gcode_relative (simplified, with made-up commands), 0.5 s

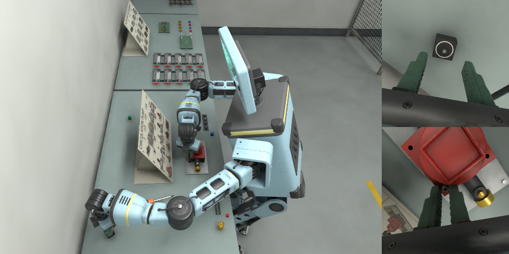R 341 80 69, -7 -16 -98, -99 10 6, 12. L 550 573 64, -1 0 -100, -82 57 0, 50. Base. Camera 88 1047 1260, 18 -69 -70, -95 -30 4

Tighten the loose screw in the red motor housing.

T1 G91 G1 X-0.6 Y-0.8 Z-3.9 A2.5 B-1.2 C1.7 S12.3
